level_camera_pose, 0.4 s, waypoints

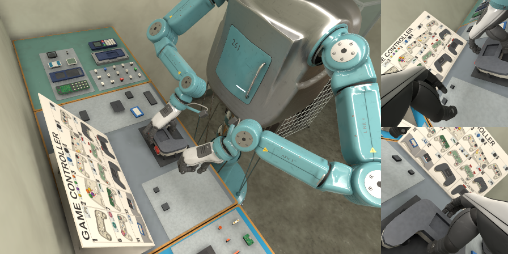R 3 715 555, -2 100 1, -85 -1 -52, 69, tips 15 5 124, 21 89 125, 4 89 125. L 103 646 381, 0 100 0, 99 0 12, 21, tips 15 -22 124, 15 -72 125, 7 -43 74. Base. Camera 756, 12 76 64, 99 -15 0
R501679389498600501415499448069t500500500i500500500m500500500 L526662345500600500599500512021t500500500i500500500m500500500 B500500500

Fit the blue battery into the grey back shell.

R501675389499600501415499447069 L526661345500600500599500512021
